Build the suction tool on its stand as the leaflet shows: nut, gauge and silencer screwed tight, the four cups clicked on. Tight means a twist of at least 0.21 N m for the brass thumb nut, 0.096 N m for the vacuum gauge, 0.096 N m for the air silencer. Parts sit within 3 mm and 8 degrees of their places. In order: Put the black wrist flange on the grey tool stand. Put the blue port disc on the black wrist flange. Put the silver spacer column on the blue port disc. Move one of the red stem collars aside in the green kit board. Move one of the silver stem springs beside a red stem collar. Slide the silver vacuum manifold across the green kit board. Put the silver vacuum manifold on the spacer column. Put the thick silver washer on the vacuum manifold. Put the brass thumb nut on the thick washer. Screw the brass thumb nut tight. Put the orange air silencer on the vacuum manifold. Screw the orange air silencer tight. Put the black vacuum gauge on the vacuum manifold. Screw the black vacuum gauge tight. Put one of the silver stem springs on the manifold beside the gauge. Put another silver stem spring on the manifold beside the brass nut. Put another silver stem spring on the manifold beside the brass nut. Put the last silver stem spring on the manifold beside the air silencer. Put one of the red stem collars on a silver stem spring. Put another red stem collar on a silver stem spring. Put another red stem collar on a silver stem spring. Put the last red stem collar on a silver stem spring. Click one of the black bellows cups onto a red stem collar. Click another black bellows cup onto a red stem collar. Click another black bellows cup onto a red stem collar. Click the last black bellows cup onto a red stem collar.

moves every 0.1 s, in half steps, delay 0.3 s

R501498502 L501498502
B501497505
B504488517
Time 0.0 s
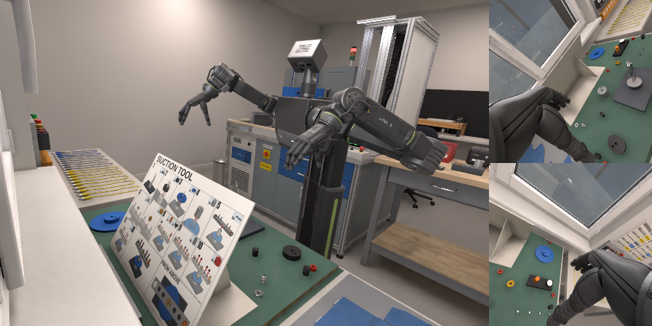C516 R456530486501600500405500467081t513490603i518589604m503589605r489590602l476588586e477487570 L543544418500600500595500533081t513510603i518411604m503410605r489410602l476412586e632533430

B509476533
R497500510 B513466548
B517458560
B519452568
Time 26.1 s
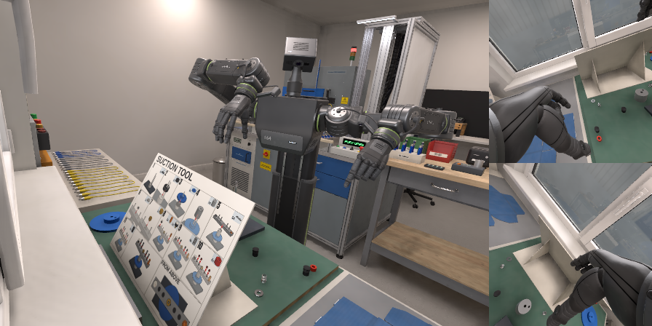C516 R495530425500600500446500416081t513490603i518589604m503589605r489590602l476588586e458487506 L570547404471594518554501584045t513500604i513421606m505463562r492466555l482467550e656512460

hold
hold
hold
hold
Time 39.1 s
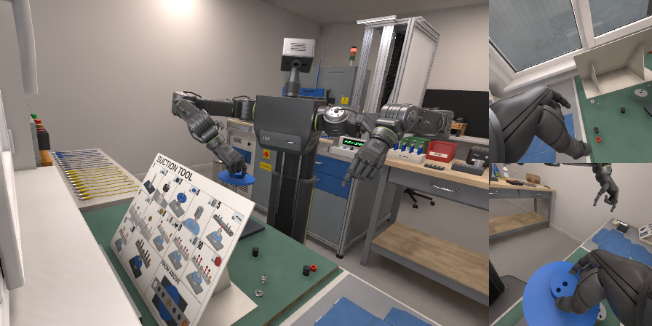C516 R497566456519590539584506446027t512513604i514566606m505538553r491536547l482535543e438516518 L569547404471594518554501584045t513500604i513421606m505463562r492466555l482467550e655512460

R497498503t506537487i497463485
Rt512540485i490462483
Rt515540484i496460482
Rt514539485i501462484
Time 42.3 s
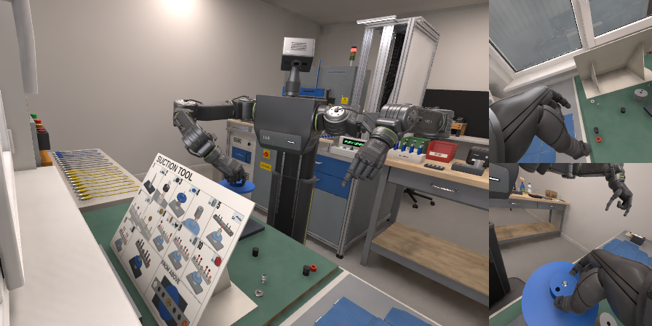C516 R497574457523589540591495459027t514512605i511566605m505538553r491536547l482535543e440524516 L569547404471594518554501584045t513500604i513421606m505463562r492466555l482467550e656512460

R499552502t503536489i503465488
R499554502t505538487i501463486
R501556504t506540484i501461483
R501554502t505539486i505463486
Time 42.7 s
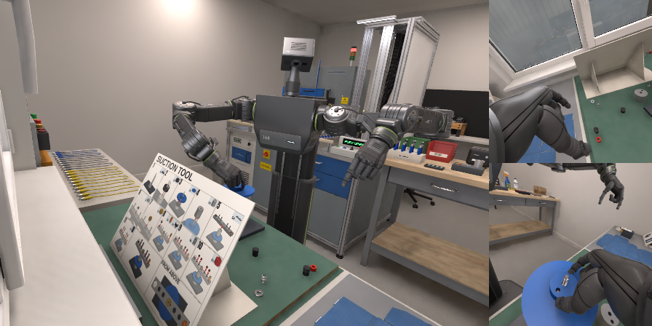C516 R497579456527589538587495450027t512513604i516566606m505538553r491536547l482535543e438527518 L569547404471594518554501584045t513500604i513421606m505463562r492466555l482467550e655512460

R499554502t504535488i504466488e510526494
R499546502t504533490i504468490e510522494
R499532504t503529492i503472492e505512497
R499518504t503526493i499474493
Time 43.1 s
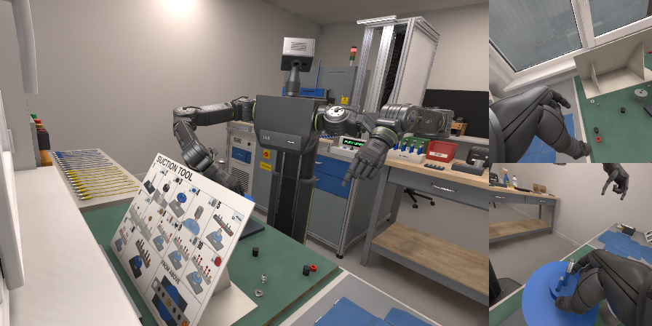C516 R497588457527589538587495450026t513513604i513566605m505538553r491536547l482535543e440532517 L569547404471594518554501584045t513500604i513421606m505463562r492466555l482467550e655512460

Rt505529492i498471491
Ri502472492
Rt503527493i504474493
Rt502526493
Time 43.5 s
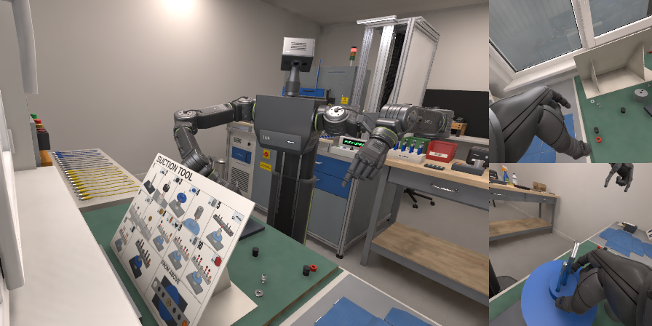C516 R497594456527589538587495450027t513513604i514566606m505538553r491536547l482535543e441535517 L569547404471594518554500584045t513500604i513421606m505463562r492466555l482467550e656512460

hold
Rt501521496i502479496
Rt500507499i500493499
Rt500499500i500501500
Rt500499500i500501500
Rt500498500i500501500
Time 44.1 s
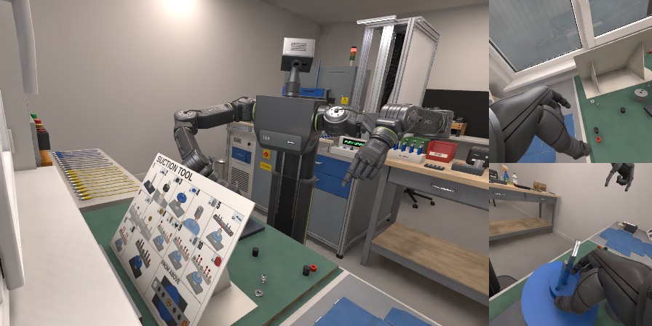C516 R497595456526589538587495450027t514513604i512567605m505538553r491536547l482535543e441535517 L569547404471594518554501584045t513500604i513421606m505463562r492466555l482467550e655512460

Rt500498500i500501500
Rt500493500i500505500m500500501r500499501l500500501
Rt500492500i501508500m500499505
Rt499495500i501506500m500500505r500499505l500498504
Ri501501500m500500505r500499504l500499503
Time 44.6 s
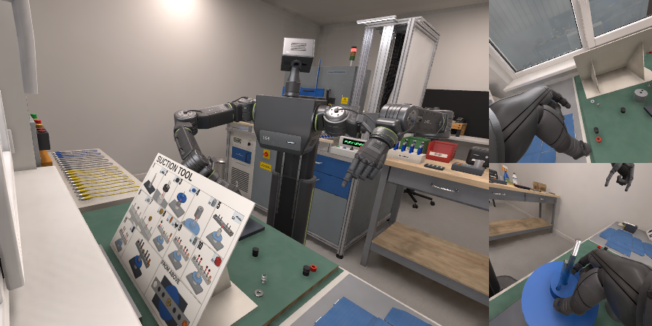C516 R497595457527589538587495450031t514510604i512570605m505538553r491536547l482535543e441535517 L569547404471594518554501584045t513500604i513421606m505463562r492466555l482467550e655512460

Rt499501500m500500505l501499505
Rt499501500r501498503
Rl501499502
Rm500500501r500500502l500500501
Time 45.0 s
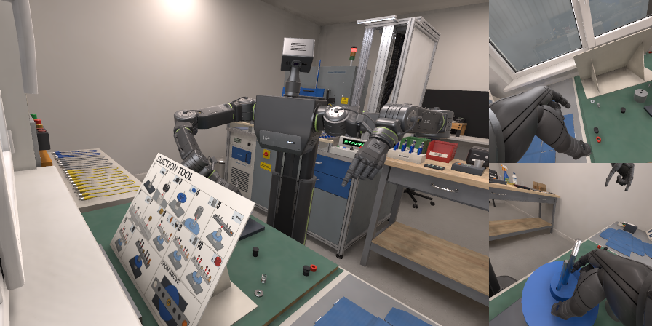C516 R497595457527589538587495450040t513503604i513575605m505537559r491534551l481534546e441535517 L569547404471594518554501584045t513500604i513421606m505463562r492466555l482467550e655512460

Rl500500501
Rr500501501l500500501
Rr500500501
R496488499r500500501 L480510505499502502500t500499500i500501500
R492468492 L444532507501504504500t500489501i500510501m500500499l500500499
R487450486 L409554512502508507500t500498500i500501500m500501500l500501500
R485440486500502500500 L386568514502510507500t500493500i500506500
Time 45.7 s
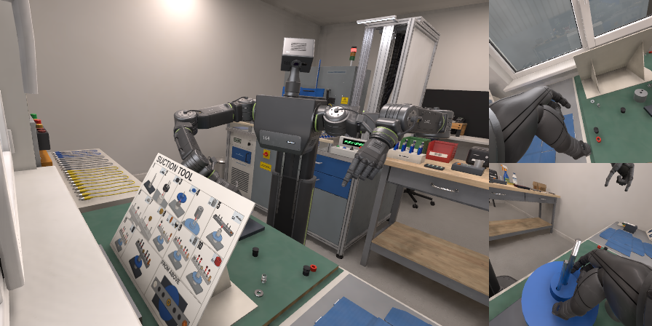C516 R497595457527589538587495450039t513504604i513575605m505537562r492533555l482533550e441535517 L569547404471594518554501584045t513500604i513421606m505463562r492466555l482467550e655512460

R486426492501504498500 L377572516502510509500t501481498i501518498m500500498r500499498l500500499
R489408503499506496500e484456514 L376574522502510509500t500499500i500501500m500499500r500500501l500499500
R491392518499510496500e473442532 L376574528502508507500t500507500i500493500m500500501r500500501
R490386537499514498500 L379572533501508504500e410586450
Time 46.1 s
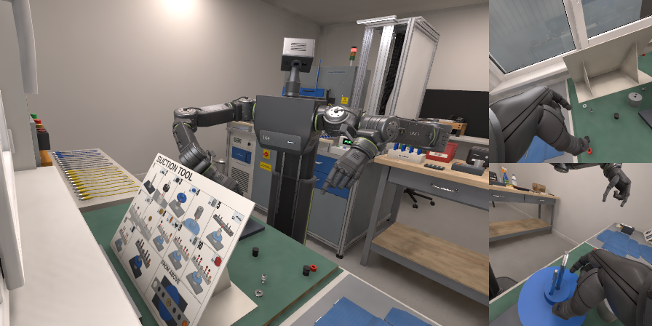C516 R495589454527589538586495450039t513504604i513575605m505537562r492533555l482533550e440532516 L558554405469593520557501582038t513495605i513426606m505464562r492466555l482468550e650521452

R485398560499516502500 L378568537501506502500
R481414584501518504500 L379564539502504501500i500499499
R476430603502520507500 L378566543502502499500
R471438614504524507500 L380564546501502496500
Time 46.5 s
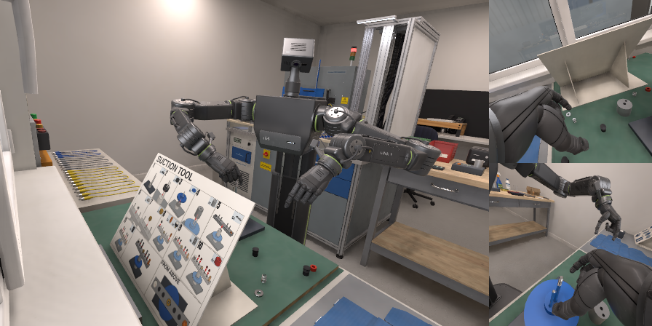C516 R493571457530589535583494445039t513504604i513575605m505537562r492533555l482533550e436524521 L535568409467591524562502579039t513495605i513425606m505464563r492466556l482467550e637537443

R469442614507526506500 L378564543
R472446610508526502500 L379566541497504497500
R478456587506522500500 L387564533497504497500
R489472555504514499500 L407560528496504499500
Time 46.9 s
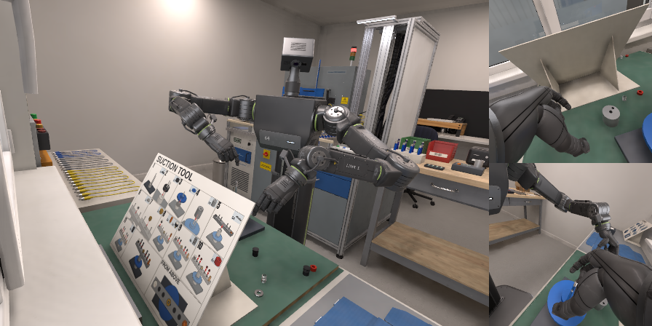C516 R489559473531590532576497435039t513504604i513575605m505537562r492533555l482533550e429515538 L516579416468591527563500577040t513497605i513425605m505464563r492466556l482467550e620549437

L432550521496502499500
L461544514
L481530507
R502500501 L495518505
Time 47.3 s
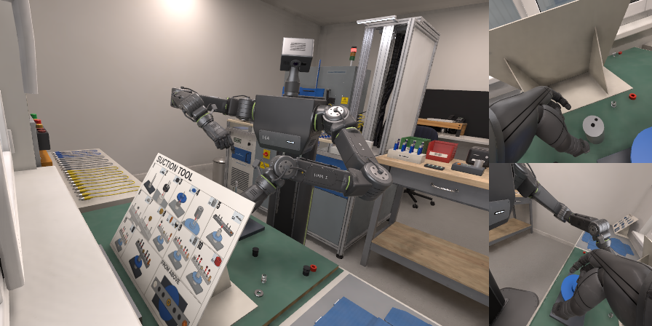C516 R486552486534589530568499426039t513504604i513575605m505537562r492533555l482533550e426512557 L498589421470592526565499576040t513497605i513425605m505464563r492466556l482467550e602558437

R501500502
hold
hold
hold
